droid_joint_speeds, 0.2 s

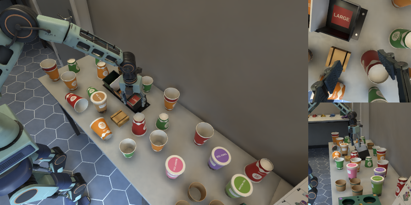R joints 5 41 -24 90 24 50 -73, 567 -201 174, 10 1 -100, 57 -82 5, 86. Torso joints 405. Base. Camera 175 -659 915, 49 40 -78, 69 -72 6

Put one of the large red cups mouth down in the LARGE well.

[0.41, 0.12, 0.11, -0.25, -0.22, 0.26, -0.81, 0.36, 0.001, 0.000, 0.000, 0.00]
